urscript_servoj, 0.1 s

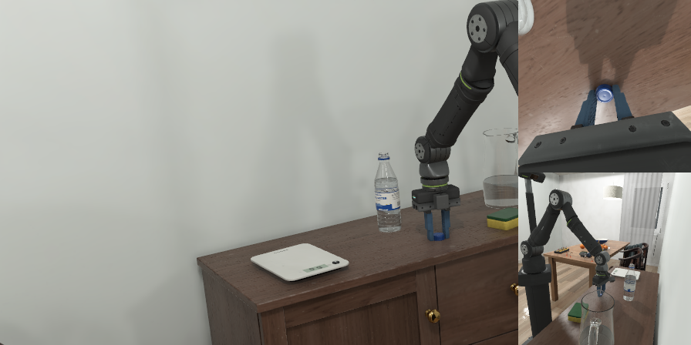R joints -44 46 87 0 47 -168, 417 389 812, 0 1 -100, 53 -85 -1, 30. Camera -1491 32 1421, 90 39 -20, 37 -92 -12
servoj([-0.7719, 0.8110, 1.5142, 0.0087, 0.8124, -2.9380])
rq_move(185)

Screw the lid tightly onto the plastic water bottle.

servoj([-0.7719, 0.7928, 1.5138, 0.0085, 0.8307, -2.9377])
rq_move(255)
